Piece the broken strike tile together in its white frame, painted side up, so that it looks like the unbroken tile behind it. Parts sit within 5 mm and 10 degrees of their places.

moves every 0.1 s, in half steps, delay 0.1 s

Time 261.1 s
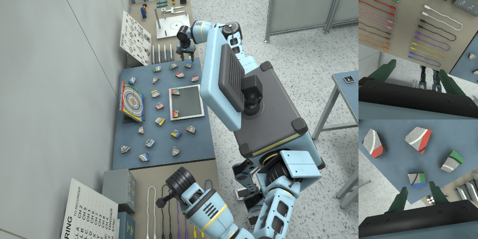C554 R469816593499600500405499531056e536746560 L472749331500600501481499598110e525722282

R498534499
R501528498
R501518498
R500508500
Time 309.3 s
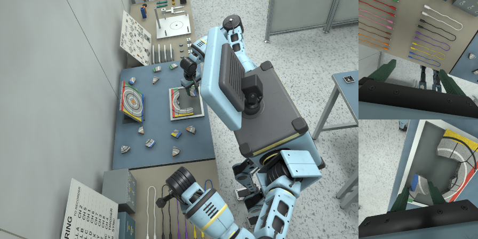C554 R476813524499600500420499439049e540733559 L472749332500600501481499598110e525722282

R511506518
hold
hold
hold
R501500498
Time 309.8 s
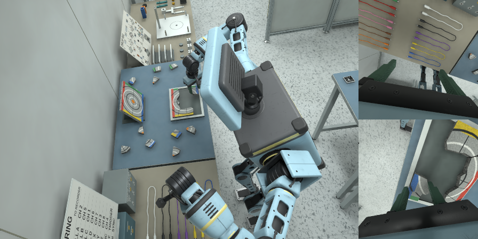C554 R478814526499600500420499440049e542731558 L472749332500600501481499598110e525722282

R501504498
R501508498500498500500
R500508500
R500508500
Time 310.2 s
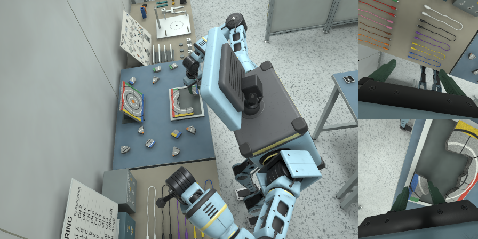C554 R478815526499600500420499439049e541732558 L472749332500600501481499598110e525722282

R500508500
R500508500
R500508500
R500508500
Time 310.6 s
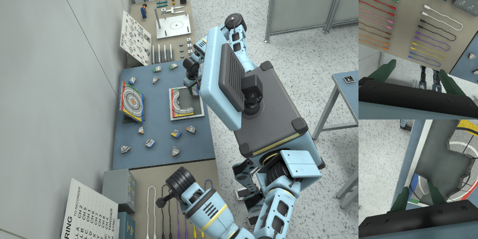C554 R478817526499600500420499439049e541732558 L472749332500600501481499598110e525722282

R500508500
R502508501
hold
R503500503
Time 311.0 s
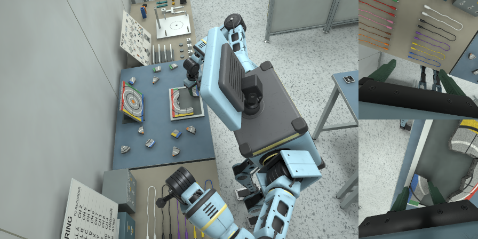C554 R478819526499600500420499439049e540732559 L472749332500600501481499598110e525722282

hold
R500500500
hold
hold
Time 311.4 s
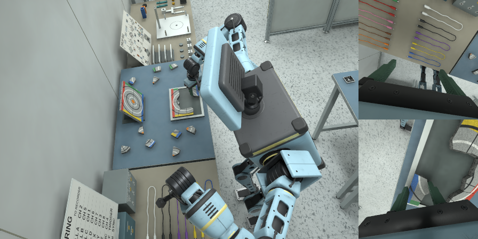C554 R478819526499600500420499439049e540732559 L472749332500600501481499598110e525722282

R500500500500500500512
hold
hold
hold
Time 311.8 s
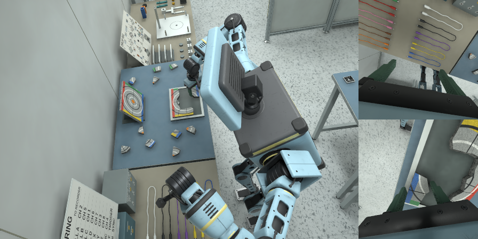C554 R478819526499600500420499439061e540732559 L472749332500600501481499598110e525722282

R499492502
R499476504
R490468520500502500500
R476470545500504500500
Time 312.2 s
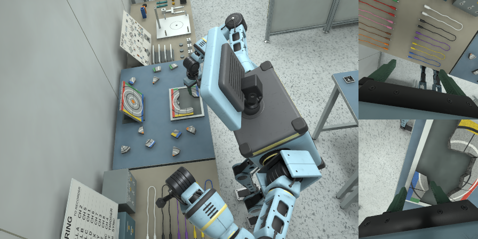C554 R478815527499600500420499440061e541731558 L472749332500600501481499598110e525722282

R461480572501508498500e498508501
R448488595500510500500e486518504
R442494608500512500500e475520505
R443498610502514501500e463524505
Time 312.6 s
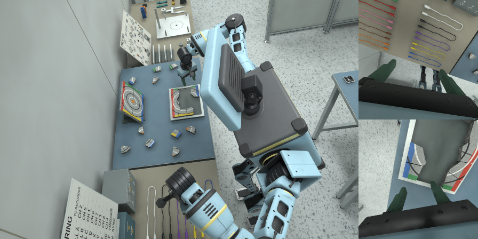C554 R467811547499600499416499446061e539734559 L472749332500600501481499598110e525722282

R444502608502516501500
R441500610502516501500
R442502608500514500500
R446504603502512501500
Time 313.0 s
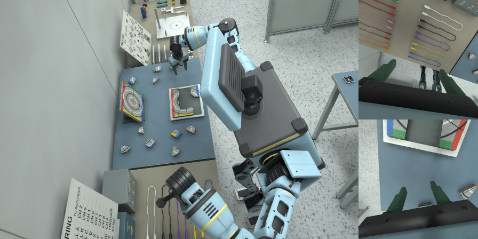C554 R454811571500600499410499456061e528741559 L472749332500600501481499598110e525722282

R449506597502512501500
R455508585502510501500
R462508568502506499500
R473508548
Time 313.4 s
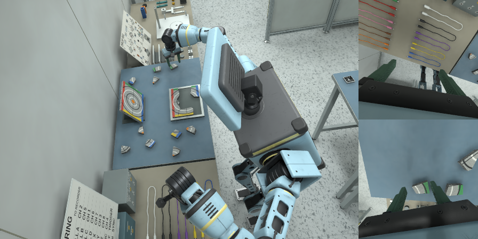C554 R444812590500600499407499462061e513750557 L472749332500600501481499598110e525722282

R482508530502502501500
R493504515
R499502504
hold
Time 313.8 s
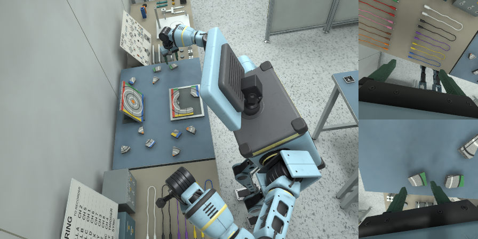C554 R442813594499600500407499463061e508753555 L472749332500600501481499598110e525722282

hold
R500514500
R500528500
R498534499502500501500
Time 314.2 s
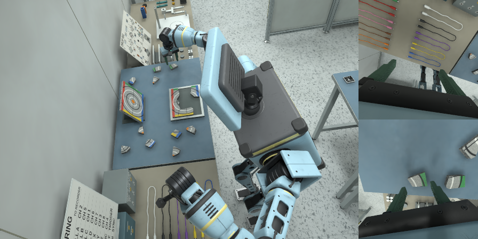C554 R442816594500600500407500463061e508754555 L472749331500600501481499598110e525722282

R498532499
R500526500
R500518500
R500510500
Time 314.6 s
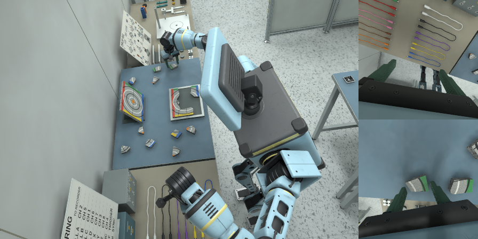C554 R442822594499600501407500463061e507755555 L472749332500600501481499598110e525722282

hold
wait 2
R500500500500500500460
R500500500500500500460
R500500500500500500460
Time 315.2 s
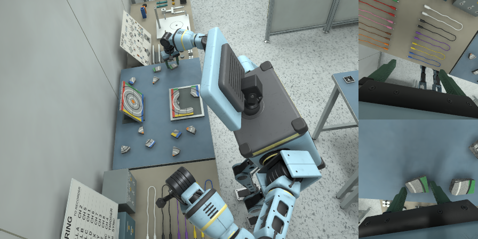C554 R442822594499600501407500463051e507755555 L472749332500600501481499598110e525722282

R500500500500500500490
R500490500500500500490
R500476500500500500490
R504462489500510500500
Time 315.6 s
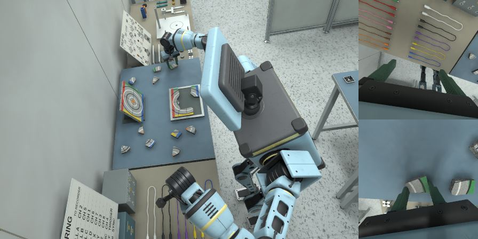C554 R442821594499600501407500463048e508754555 L472749332500600501481499598110e525722282

R510454467500526500500
R514456446500544500500
R520472429498558499500
R523486419498568499500
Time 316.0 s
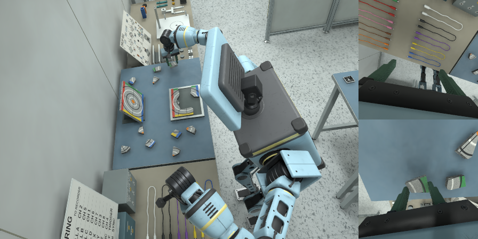C554 R443813588499600502402499481048e514749557 L472749332500600501481499598110e525722282

R523494417498576499500
R523498419498582499500e536482505
R523500419498584499500
R520500420498584499500
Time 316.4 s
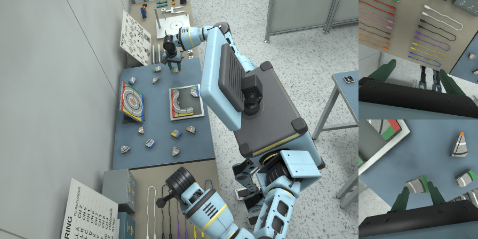C554 R449811568500600501410499545048e525742559 L472749332500600501481499598110e525722282

R522502421498582499500
R521502417498580499500
R522504415498580499500
R523508419500572500500
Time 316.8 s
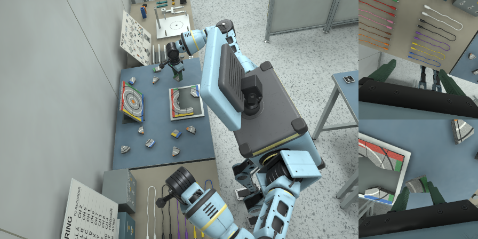C554 R454811549500600500453500588048e528739559 L472749332500600501481499598110e525722282

R521510425500560500500
R516510440498540501500
R510510459498524501500
R506506479500512500500e499510502
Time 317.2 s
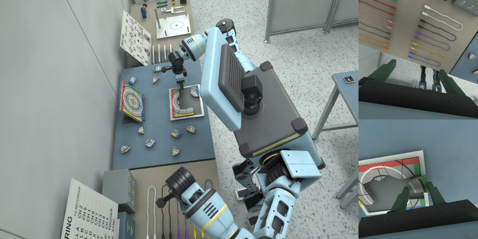C554 R458813536499600500488500599048e528739559 L472749331500600501481499598110e525722282

R502502492500504500500
hold
hold
hold
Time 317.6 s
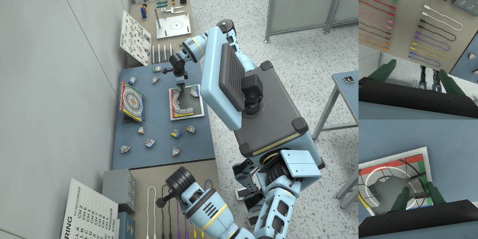C554 R459814533499600500494500600048e528740560 L472749332500600501481499598110e525722282

R499502502
R499506502
R498510501
R498510499
R500508500
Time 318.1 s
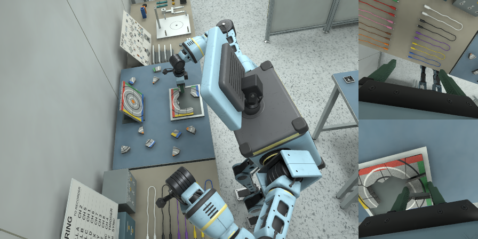C554 R458816533499600500494500600048e528740559 L472749332500600501481499598110e525722282

R500508500
R500510500
R500510500
R500510500
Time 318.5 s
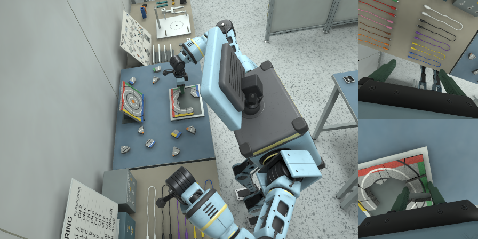C554 R458818533499600500494500600048e527741559 L472749332500600501481499598110e525722282

R500510500
R499510502
R498508501
R498504501
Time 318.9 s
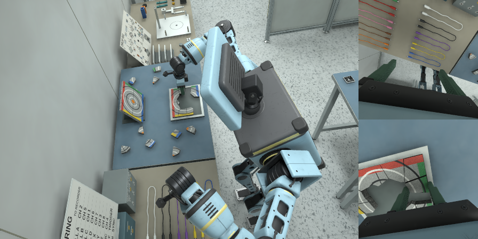C554 R458820533499600500494500600048e527741559 L472749332500600501481499598110e525722282

hold
R500500500
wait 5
R500500500500500500511
hold
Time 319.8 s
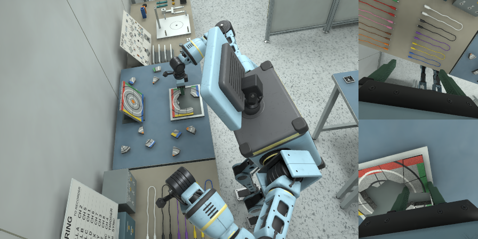C554 R458820533499600500494500600048e526741559 L472749332500600501481499598110e525722282

hold
hold
R501492498
R499476498500498500500
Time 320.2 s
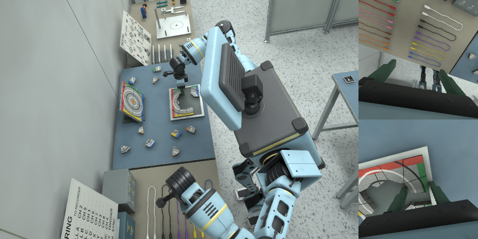C554 R458820533499600500494500600059e527741559 L472749332500600501481499598110e525722282

R490466484500496500500
R480464463500492500500
R466470435500484500500
R452480412500478500500
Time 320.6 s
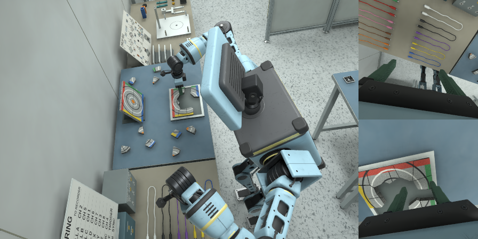C554 R454812525499600500487500599059e522744559 L472749332500600501481499598110e525722282

R445490399501474498500
R444496397501470498500
R444500395500468500500
R444500395498466501500
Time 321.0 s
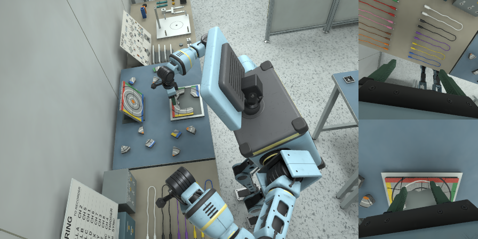C554 R441811503500600500465500594059e501757552 L472749332500600501481499598110e525722282

R444502395500464500500e404542437
R444500395500464500500e407532430
R444500395500466500500
R446500396500466500500
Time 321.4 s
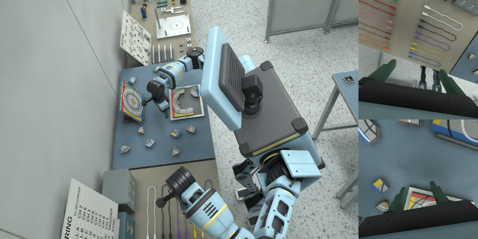C554 R429811480500600500441500581059e480765536 L472749332500600501481499598110e525722282

R446502396499468502500
R444504395499470502500
R450504405499476502500
R458506420500482500500
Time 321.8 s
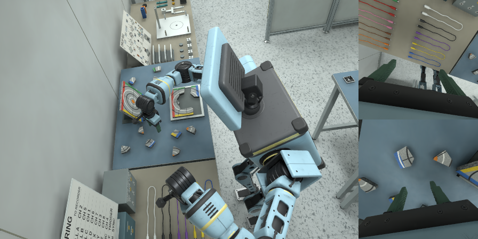C554 R417811457500600500425500566059e465769516 L472749331500600501481499598110e525722282

R468508440500488500500
R477508458499492502500
R487504475
R495502490
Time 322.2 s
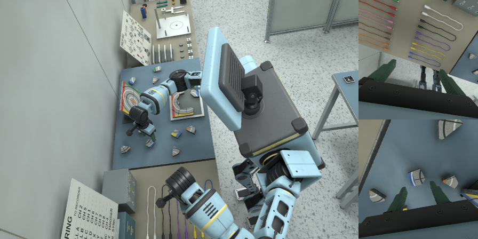C554 R412813447500600500420500560059e460769505 L472749331500600501481499598110e525722282

hold
R499500502500500500500
hold
R500500500
R500508500
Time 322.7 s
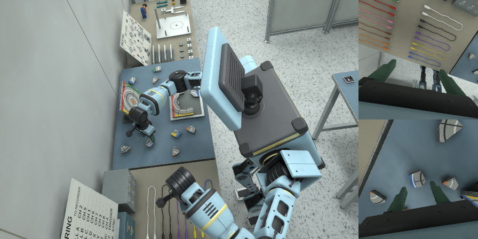C554 R412813447500600500420500560059e460769505 L472749332500600501481499598110e525722282

R500522500
R500532500e504506501
R498536499
R498530501
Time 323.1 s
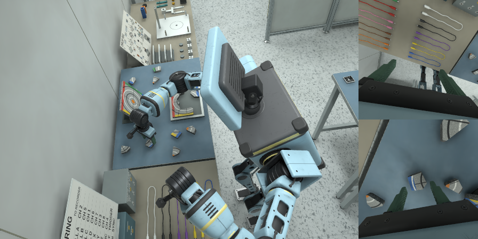C554 R411819447500600500420500560059e461771505 L472749332500600501481499598110e525722282

R502524501
R500512500
hold
hold
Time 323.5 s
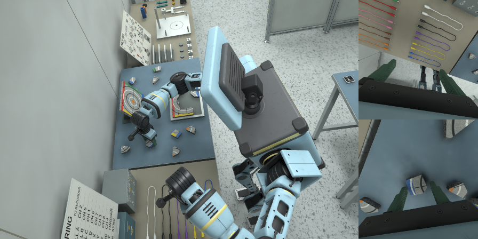C554 R411822447500600500420500560059e461772505 L472749332500600501481499598110e525722282

hold
R500500500500500500460
R500500500500500500460
R500500500500500500460
R500500500500500500490
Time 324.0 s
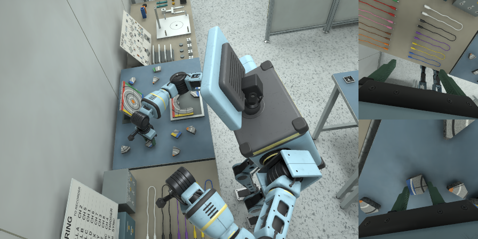C554 R411822447500600500420500560046e461772505 L472749332500600501481499598110e525722282

R500492500500500500490
R500478500500500500490
R508462507499498502500
R523452522500494500500
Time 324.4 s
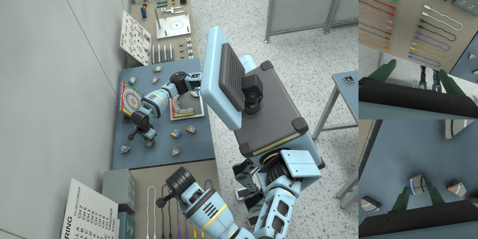C554 R411820447500600500420500560046e461772505 L472749332500600501481499598110e525722282

R541456544500490500500
R562470565500484500500
R577486578500478500500
R581494583501474498500
